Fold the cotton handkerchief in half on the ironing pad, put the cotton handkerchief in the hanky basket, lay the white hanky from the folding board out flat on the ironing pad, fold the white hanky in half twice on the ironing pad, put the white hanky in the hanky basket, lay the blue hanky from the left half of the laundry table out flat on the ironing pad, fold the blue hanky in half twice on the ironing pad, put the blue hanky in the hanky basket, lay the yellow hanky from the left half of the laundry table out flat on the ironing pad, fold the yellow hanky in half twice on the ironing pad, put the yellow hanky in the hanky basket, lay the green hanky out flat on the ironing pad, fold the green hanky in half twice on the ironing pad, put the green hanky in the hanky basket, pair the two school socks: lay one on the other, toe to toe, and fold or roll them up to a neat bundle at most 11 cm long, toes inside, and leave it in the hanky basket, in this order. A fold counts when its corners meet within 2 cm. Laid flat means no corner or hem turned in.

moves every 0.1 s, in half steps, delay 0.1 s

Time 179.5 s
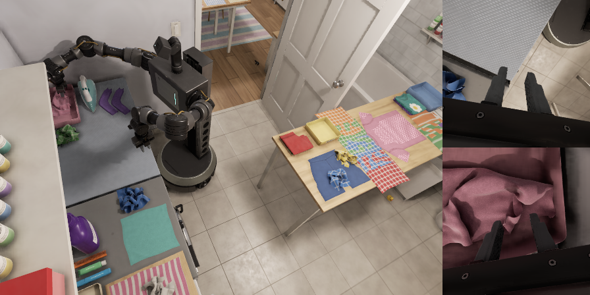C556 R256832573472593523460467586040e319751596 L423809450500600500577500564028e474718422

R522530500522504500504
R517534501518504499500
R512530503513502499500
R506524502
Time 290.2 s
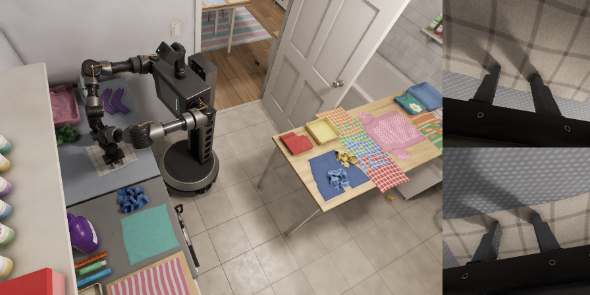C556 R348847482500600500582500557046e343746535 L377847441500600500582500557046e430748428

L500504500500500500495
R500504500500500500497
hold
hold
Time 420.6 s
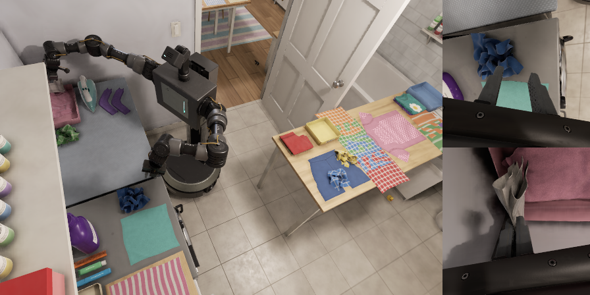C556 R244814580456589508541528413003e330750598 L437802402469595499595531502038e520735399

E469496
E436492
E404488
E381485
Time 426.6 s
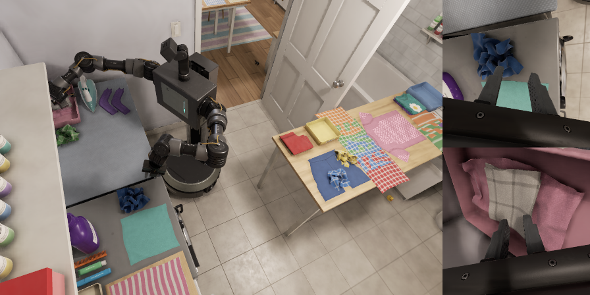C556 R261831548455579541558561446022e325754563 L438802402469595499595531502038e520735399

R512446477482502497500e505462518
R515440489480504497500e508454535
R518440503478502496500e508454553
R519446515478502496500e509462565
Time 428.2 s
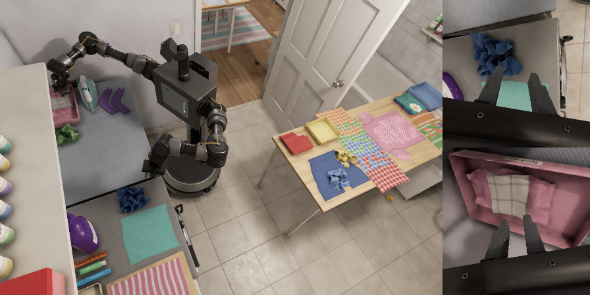C556 R277810548461590521560542432022e331734584 L438802402469595499595531502038e520735399

R558502502504496494500e511476509
R544502501502496494500e508482503
R530500500502498496500e506488502
R516500501e502494500
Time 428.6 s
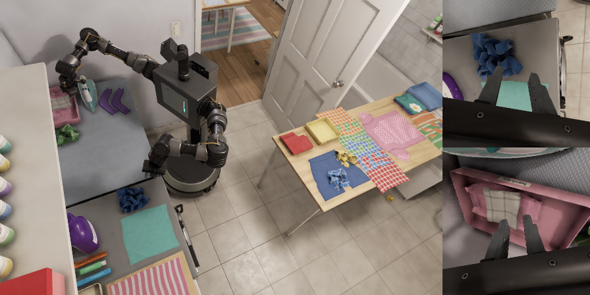C556 R286810548463590521563541434022e332731586 L438802402469595499595531502038e520735399

hold
R500500500
hold
hold
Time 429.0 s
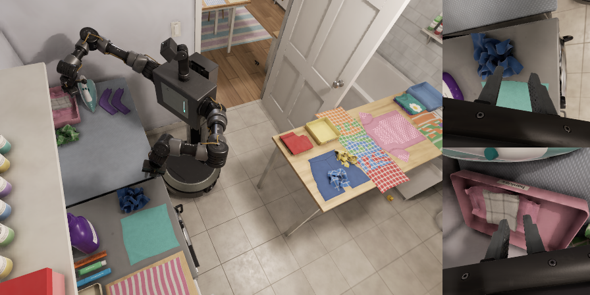C556 R287810548463590522563541435022e333730586 L437802402469595499595531502038e520735399

hold
R513492489498492500500
R528486476494482500500
R547478463490474499500
R559474456488468499505
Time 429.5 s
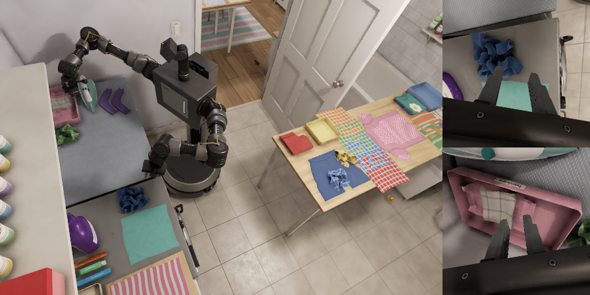C556 R289809546462591518567540438022e333730587 L437802402469595499595531502038e520735399

R561472452488466499500e512488527
R562472450488466499500e513486521
R564472448488466499500e511488519
R566474446486466497504e507492515
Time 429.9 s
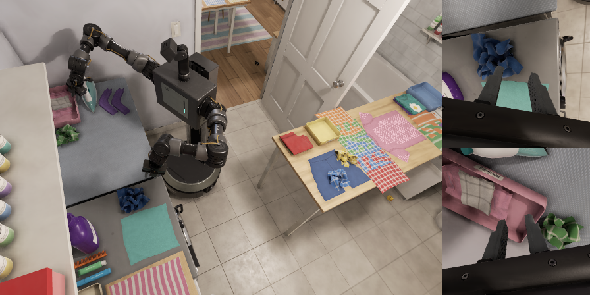C556 R302803536460592501580536452027e336727593 L438802402469595499595531502038e520735400

R572478443486466495500e505492508
R577480437486466493500e504490500
R583484434487466491500e505488492
R587488430487466489500e503488484
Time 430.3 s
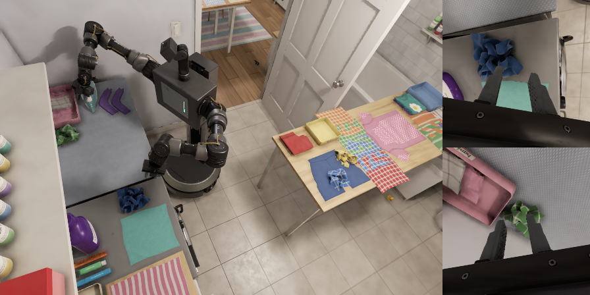C556 R316798524464592484590530469031e337725594 L438802402469595499595531502038e520735399

R589490428487468487500e502488478
R591490428487468487500e496498474
R589490428487466487500e490506469
R591490428487466487500
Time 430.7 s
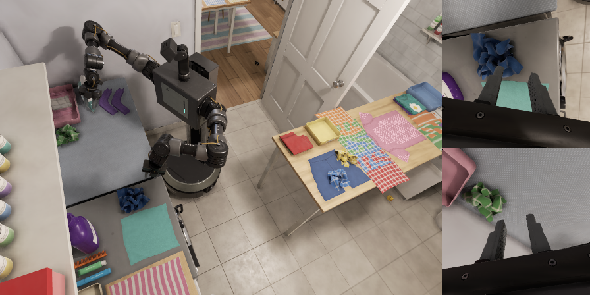C556 R334796509476592468597522489031e337723590 L438802402469595499595531502038e520735399

R591490428487466487500
R591490430487468487500
R585490436489470487500e499494460
R574490443489472489507e501492462
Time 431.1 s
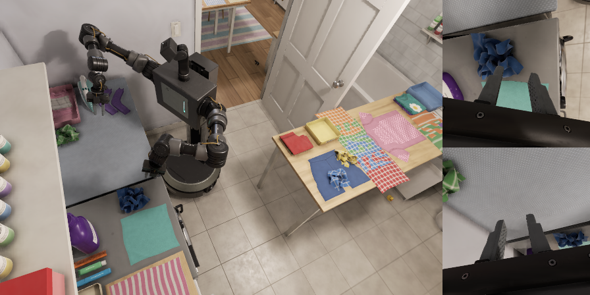C556 R352794495492590457599514510031e336722582 L437802402469595499595531502038e520735399

R555492456491478491500
R540494469492486493500
R521498485
R508498495498498498500
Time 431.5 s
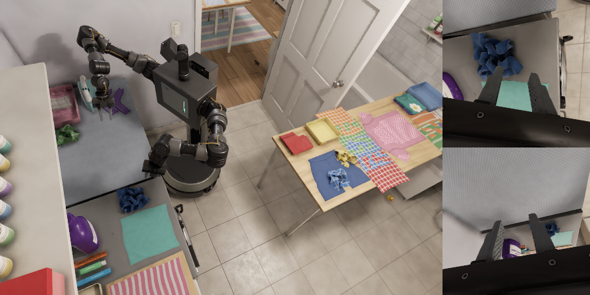C556 R365792485505587451596509525038e336721574 L438802402469595499595531502038e520734399

hold
hold
hold
hold
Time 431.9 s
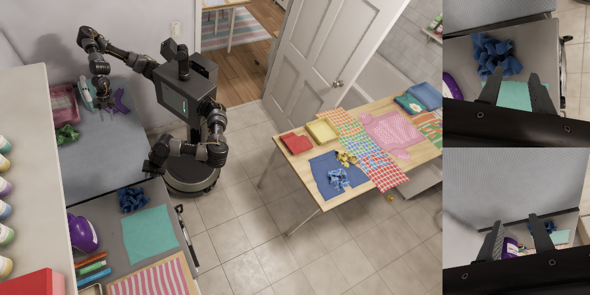C556 R365792485506587450596509526038e336721574 L438802402469595499595531502038e520734399

hold
E507501
E527503
E558505
E591508
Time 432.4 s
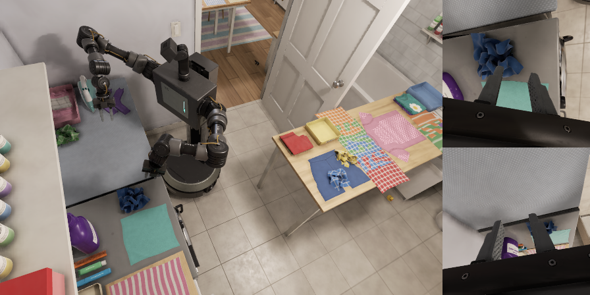C556 R365792485506587450596509526038e335721575 L438802402469595499595531502038e520734399

E620511
R500500500 E639513
E646513
E640513
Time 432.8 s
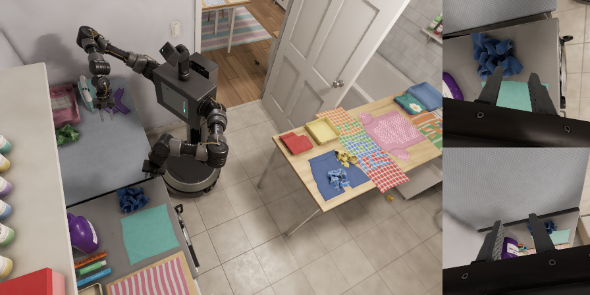C556 R365792485506587450596509526038e335721575 L438802402469595499595531502038e520734399

E623511
E596509
E560505
hold
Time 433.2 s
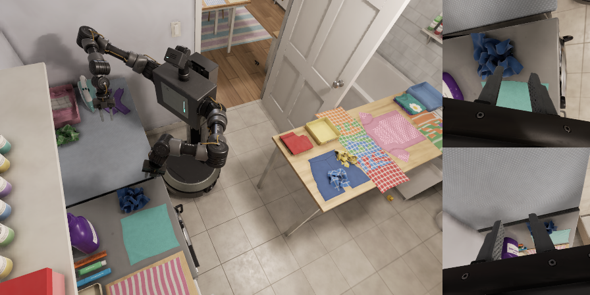C556 R365792485506587450596509526038e335721575 L438802402469595499595531502038e520734399

hold
hold
hold
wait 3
B500500503
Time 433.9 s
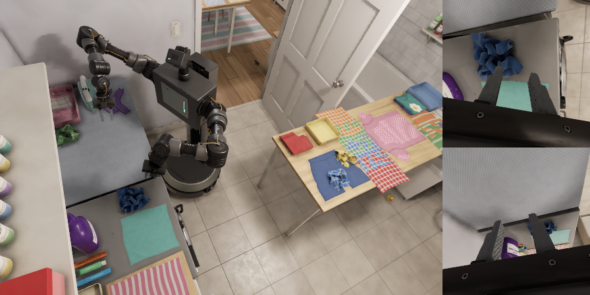C556 R365792485506587450596509526038e335721575 L438802402469595499595531502038e520734399

B500500510
B500500520
B500500529
R503500497 L504500499 B500500537
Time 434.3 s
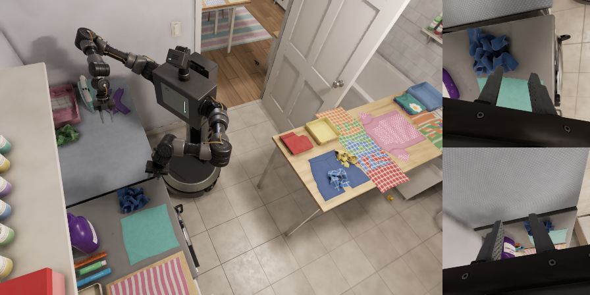C556 R367792480508587451595508529038e335721570 L443802401469595498595531506038e524734401

L504500499 B500500545
R502500499500498500500 B500500553
L502500500 B500500559
B500500565
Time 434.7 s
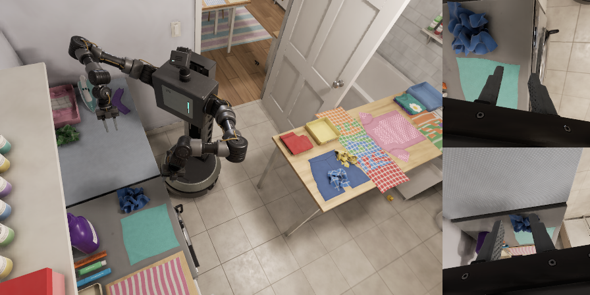C556 R378792465515587452590508543038e332721551 L464802396470595493593531519038e543734408

R502498498 B500500569
B500500574
R502500500 L502500502 B500500578
B500500579
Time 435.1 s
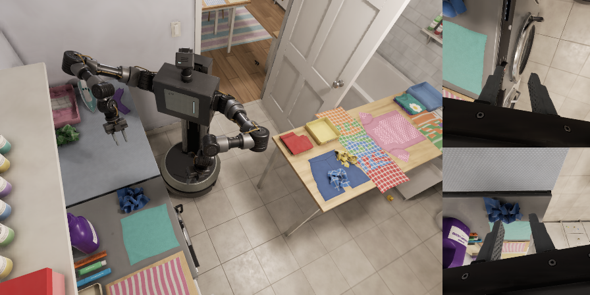C556 R397792444525587457578508562038e334721519 L496802396472595487587531539038e570735424

B500500582
L502498500 B500500582
B501500583
B501500579
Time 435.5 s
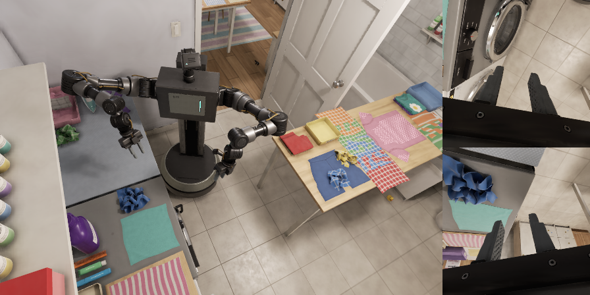C556 R424792427535587464561508579038e344721484 L532802405476595481575531559038e597735449

B500500579
B500500575
B500500571
B500500565
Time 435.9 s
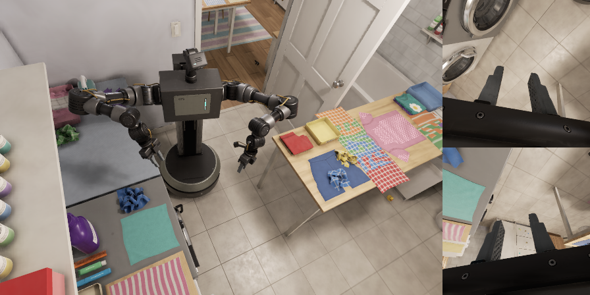C556 R453792417542587473541508591038e362721454 L563802420481595476559531575038e615735479

L498500499 B500500558
B500500552
R497500500 L496500499 B500500545
B500500537
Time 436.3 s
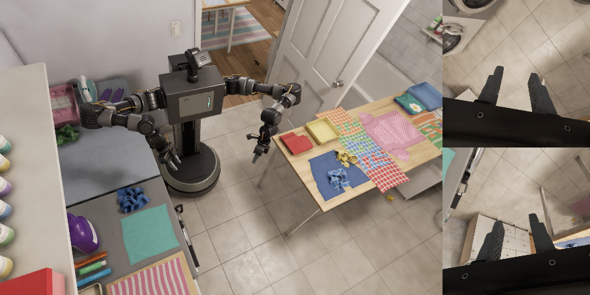C556 R475792414546587481525508597038e380721434 L583802436485595473545531584038e625735504

B500500528
R497500500 B500500519
R496500499 B500500511
L497500497 B502500505
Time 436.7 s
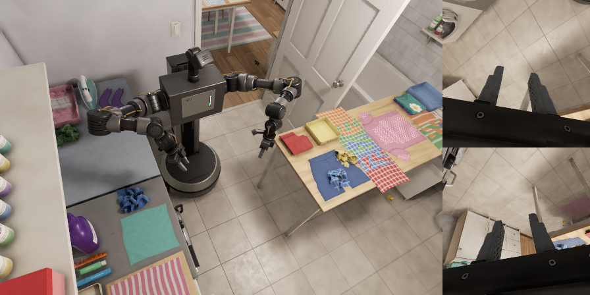C556 R485792414547587484517509598038e391722425 L591802444487595472539531587038e628735518

B508500506
B516500512
L504502496 B525500520
B534501528
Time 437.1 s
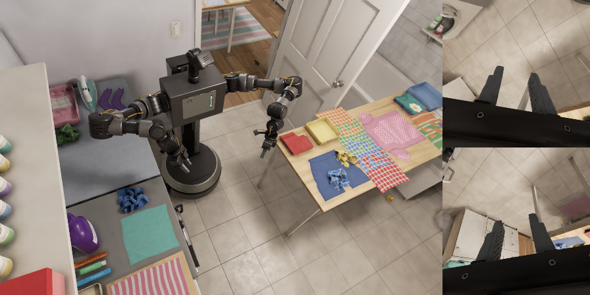C556 R491792409548586486514509599038e397722416 L596801442489595471536531588038e631735517

L506504497 B541501535
B548502540
R503500500 L501500502 B555502544
B561503549
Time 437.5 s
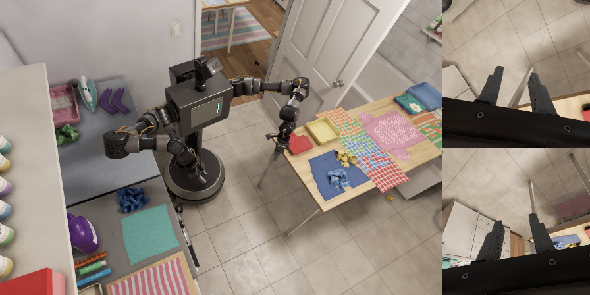C556 R513792395549586491504509600038e415722397 L614802440492595470527531591038e640735517

B564503551
B568503554
B569503554
B570504557
